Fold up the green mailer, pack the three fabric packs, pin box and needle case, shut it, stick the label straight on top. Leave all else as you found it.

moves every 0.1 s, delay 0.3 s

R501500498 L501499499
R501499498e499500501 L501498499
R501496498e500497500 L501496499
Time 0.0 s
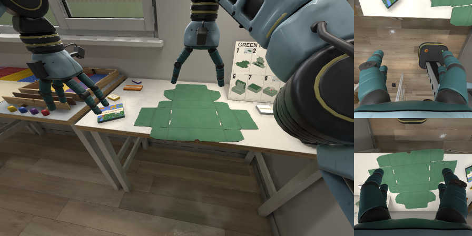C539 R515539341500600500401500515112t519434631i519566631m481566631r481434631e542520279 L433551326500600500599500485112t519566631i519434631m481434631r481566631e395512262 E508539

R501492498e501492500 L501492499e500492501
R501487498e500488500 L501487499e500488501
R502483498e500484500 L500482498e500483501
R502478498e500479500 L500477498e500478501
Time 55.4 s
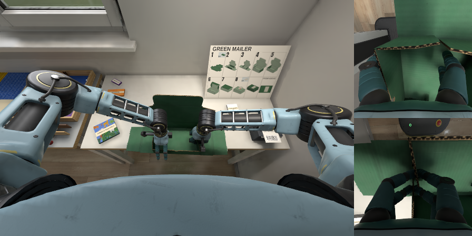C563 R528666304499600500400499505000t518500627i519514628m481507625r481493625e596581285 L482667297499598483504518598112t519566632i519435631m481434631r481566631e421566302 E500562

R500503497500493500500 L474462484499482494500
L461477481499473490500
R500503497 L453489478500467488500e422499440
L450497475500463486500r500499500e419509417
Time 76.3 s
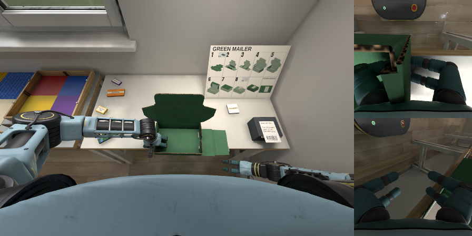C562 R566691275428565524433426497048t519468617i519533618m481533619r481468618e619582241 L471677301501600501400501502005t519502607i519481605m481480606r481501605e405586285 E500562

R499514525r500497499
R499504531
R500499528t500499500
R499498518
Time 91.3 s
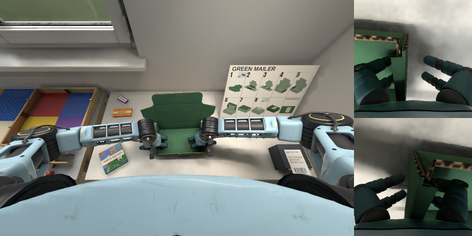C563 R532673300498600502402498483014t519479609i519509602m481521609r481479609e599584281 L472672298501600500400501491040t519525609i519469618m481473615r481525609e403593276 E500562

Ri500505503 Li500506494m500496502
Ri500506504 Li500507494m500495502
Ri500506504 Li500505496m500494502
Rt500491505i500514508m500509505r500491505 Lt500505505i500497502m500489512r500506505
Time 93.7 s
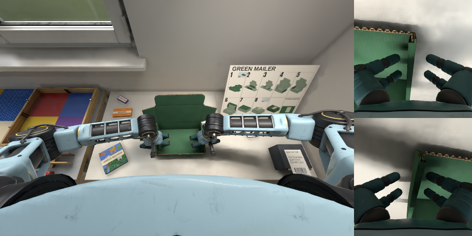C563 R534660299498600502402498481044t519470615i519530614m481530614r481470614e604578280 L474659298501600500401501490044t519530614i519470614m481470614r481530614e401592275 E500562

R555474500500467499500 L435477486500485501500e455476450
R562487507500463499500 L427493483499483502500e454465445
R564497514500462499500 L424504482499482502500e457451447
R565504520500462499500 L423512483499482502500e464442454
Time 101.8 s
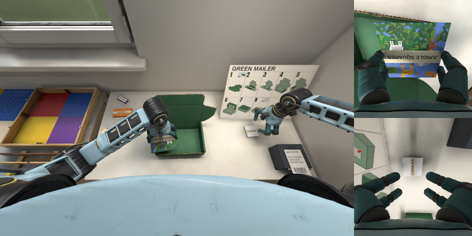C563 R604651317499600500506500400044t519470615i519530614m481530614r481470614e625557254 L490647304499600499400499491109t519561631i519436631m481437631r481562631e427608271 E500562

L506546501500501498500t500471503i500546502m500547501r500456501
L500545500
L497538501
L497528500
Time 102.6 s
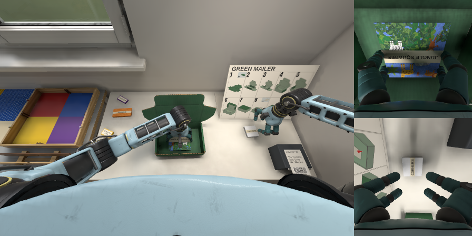C563 R604652317499600500506500400044t519470615i519530614m481530614r481470614e624557253 L503669309500600499400500499109t519561631i519436631m481437631r481562631e436609271 E500562

hold
hold
Lt500474504i500540504m500542503r500461503
Lt500489502i500518504m500519504r500483503
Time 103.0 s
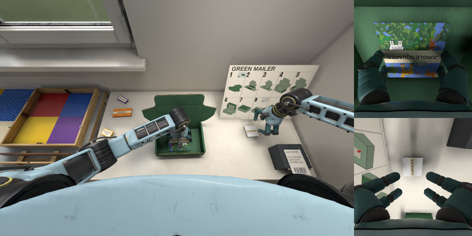C563 R604652317499600500506500400044t519470615i519530614m481530614r481470614e624557254 L503670309500600500400500498109t519561631i519436631m481436631r481562631e436610271 E500562

Lt500501500i500499500m500499500r500501500
Lt500503500i500497500m500497500r500503500
Lt500504500i500496499m500496499r500504500
Lt500510496i500492495m500492496r500509496
Lt500508496i500493496
Li500496498m500496498r500505497
Lr500502499
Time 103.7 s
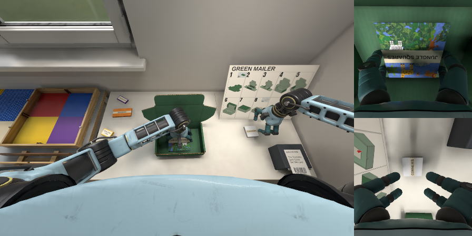C563 R604652317499600500506500400044t519470615i519530614m481530614r481470614e624557254 L503670309500600499400500498112t519567630i519431629m481431630r481567630e436610271 E500562

hold
Li500501500
L499490499
L499477500
L499462500
L497451500
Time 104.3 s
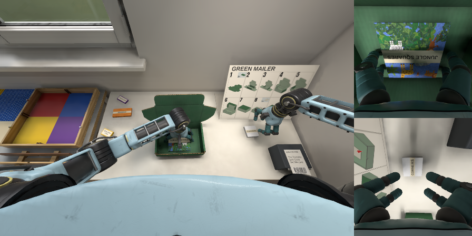C563 R604652317499600500506500400044t519470615i519530614m481530614r481470614e624557254 L503670309500600499400500498112t519573627i519427627m481427627r481573627e436610271 E500562

L491450497500503500500
L482456494500507501500
L466468488500514501500e463487508
L448480484499521501500e445484502
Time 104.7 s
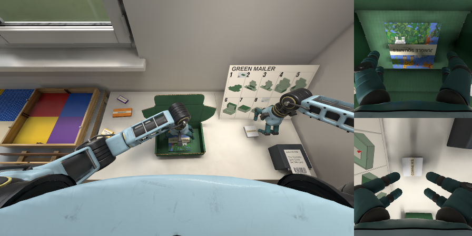C563 R604652317499600500506500400044t519470615i519530614m481530614r481470614e624557254 L502657309501600500400501498112t519573627i519428627m481427627r481573628e434608273 E500562

L433488480499527501500
L424491479499531500500
L422493484499533501500
L423494492499534501500
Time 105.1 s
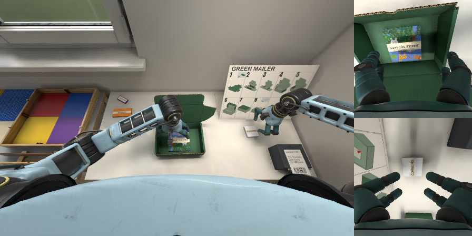C563 R604652317499600500506500400044t519470615i519530614m481530614r481470614e624557254 L490647305500600501401500516112t519573627i519428627m481427627r481573628e417603274 E500562

L428498509499534501500
L433502527499534501500
L439504546499533501500
L443505559500532501500
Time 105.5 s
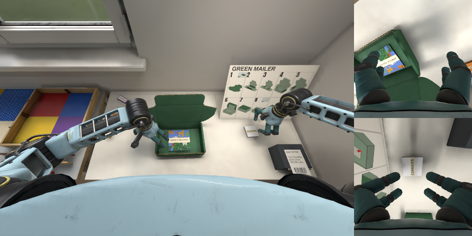C563 R605651317499600500506500400044t519470615i519530614m481530614r481470614e625557254 L465644302501600501415500552112t519573627i519428627m481427627r481573628e394591266 E500562

L446506564500532500500
L448507565501532500500
L449507563501532500500
L450507562501531501500
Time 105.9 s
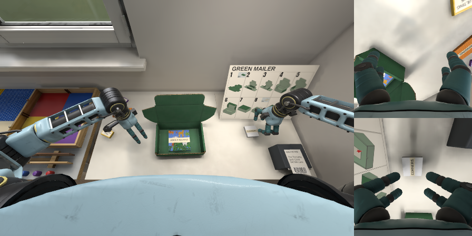C563 R605651317499600500506500400044t519470615i519530614m481530614r481470614e625557254 L444646318500600499442501581112t519573627i519428627m481427627r481573628e388583267 E500562

L456508555502528501500
L463508545502523501500
L476506529502516501500
L487503514
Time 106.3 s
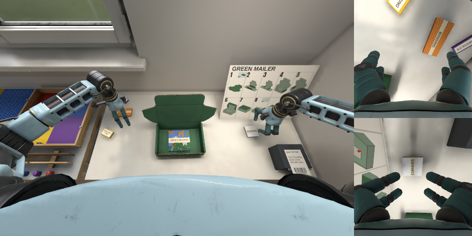C563 R605651317499600500506500400044t519470615i519530614m481530614r481470614e625557253 L427649340501600498476502597112t519573627i519428627m481427627r481573628e392581275 E500562

hold
hold
hold
hold
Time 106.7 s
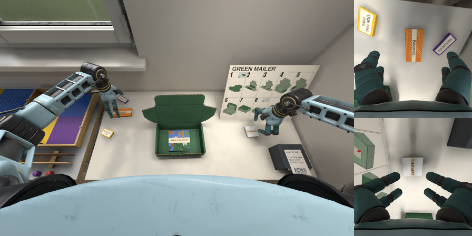C563 R605651316499600500506500400044t519470615i519530614m481530614r481470614e625557253 L419650350500600499494501600112t519573627i519428627m481427627r481573628e395581278 E500562

L500514499t500493504i500507504m500509504r500491504
L500528499t500489504i500510504m500513504r500487504
L501537498t500489503i500510503m500512503r500488503
L501536497t500489501i500510501m500511501r500488501
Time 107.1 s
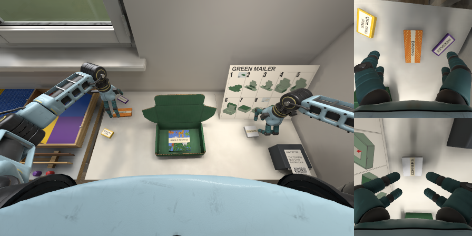C563 R605651317499600500506500400044t519470615i519530614m481530614r481470614e625557253 L419651350500600500494500600112t519573627i519428627m481427628r481572628e395581278 E500562

L501530498t500487500i500513500m500512500r500488500
L500525498t500489500i500513500m500511500r500490500
L499522498t500491501i500515502m500514501r500487501
L499520498t500497500i500504500m500503500r500497500
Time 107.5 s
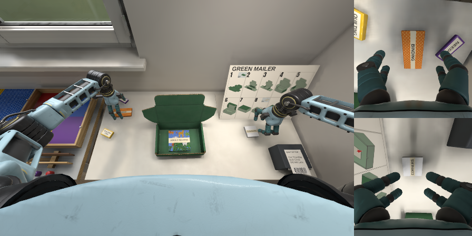C563 R605651317499600500506500400044t519470615i519530614m481530614r481470614e625557253 L419663350500600499494501600102t519558631i519440631m481442631r481558631e399585279 E500562

L500514498t500489500i500515500m500514500r500486500
Lt500501499i500498499m500498499r500502499
L500502499t500503500
Li500493499m500493499r500506499
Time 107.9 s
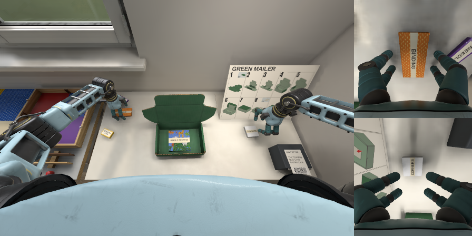C563 R605651317499600500506500400044t519470615i519530614m481530614r481470614e625557253 L419670349500600499494501600079t519548631i519453632m481453632r481547632e402588280 E500562

Lt500502500i500494500m500494500r500505500
Li500496500m500495500r500505500
Lt500488500i500512500m500512500r500488500
Li500512500m500512500r500488500
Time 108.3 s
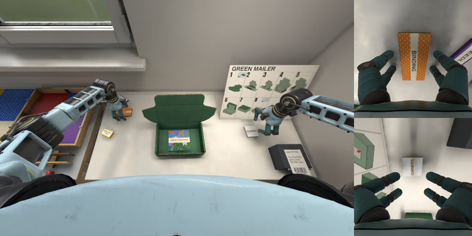C563 R605651317499600500506500400044t519470615i519530614m481530614r481470614e625557254 L419671350500600500494500600081t519549631i519452631m481452631r481548631e402588280 E500562

Lt500488500i500512500m500512500r500488500
Lt500489500i500512500m500512500r500488500
Lt500493499i500510499m500511499r500490499
Lt500479496i500532493m500532493r500468493
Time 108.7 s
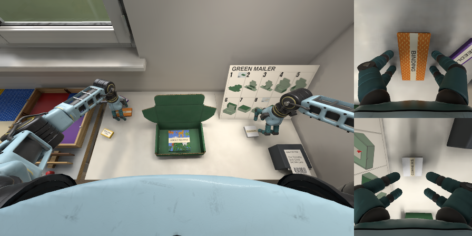C563 R604651317499600500506500400044t519470615i519530614m481530614r481470614e625557254 L419671350500600500494500600065t519540631i519458631m481458631r481541631e402588280 E500562

Lt500468489i500547480m500547480r500453480
Lt500467488i500548478m500547478r500453478
Rt500499500 Lt500471490i500544481m500543482r500458482
Rt500495505i500505505m500505505r500495505
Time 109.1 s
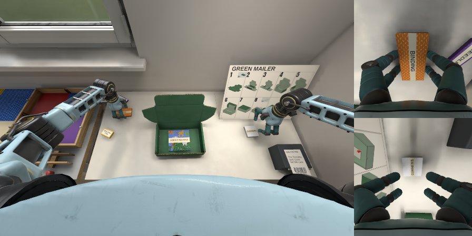C563 R605651317499600500506500400044t519470615i519530614m481530614r481470614e625557254 L419671350500600500494500600049t519531630i519467631m481467631r481532631e402588280 E500562

Rt500484513i500516513m500517513r500483513
Rt500472516i500528516m500528516r500472516
Rt500473511i500529512m500529512r500471512
Ri500518506m500518506r500482506
Rt500491500i500511501m500511501r500489501
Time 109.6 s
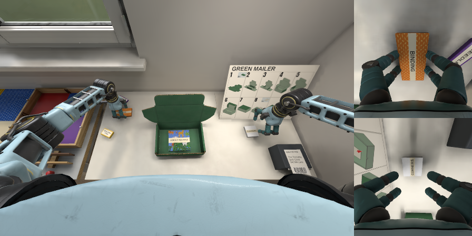C563 R605651317499600500506500400064t519459624i519540623m481540623r481460623e625557254 L419671350500600500494500600048t519531630i519467631m481467631r481532631e402588280 E500562

hold
hold
R498514500500500499500t500505500i500495500m500494500r500506500 L498489499t500474491i500542483m500541483r500460483
R498527500t500512500i500488500m500488500r500512500 L497475500t500476493i500538486m500537487r500464487
